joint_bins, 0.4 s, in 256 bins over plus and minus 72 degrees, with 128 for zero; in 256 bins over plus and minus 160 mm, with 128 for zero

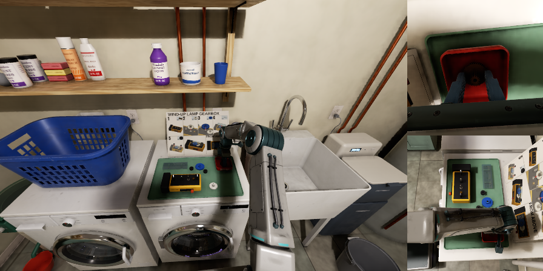R joints 17 57 23 72 -23 56 -78, 695 -46 29, 0 0 -100, -100 5 0, 32. Torso joints 536. Base. Camera 11 142 715, 82 -7 -57, -9 -100 0

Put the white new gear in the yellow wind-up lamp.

129 124 129 130 129 130 128 74 128 128 128 128
